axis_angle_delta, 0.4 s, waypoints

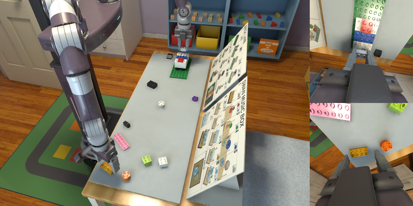R 308 -544 55, 0 0 -100, 94 -35 0, 78. L 447 223 115, 0 1 -100, -100 -3 0, 31. Base. Camera 674 -967 873, -24 67 -70, 96 28 -6

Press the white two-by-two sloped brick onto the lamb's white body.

right position: 0.0 0.0 0.0; rotation: 0.11 -0.28 -0.95 0.9
left position: 0.0 0.0 -1.3; gripper: 2.0
base: 0.0 0.1 0.0
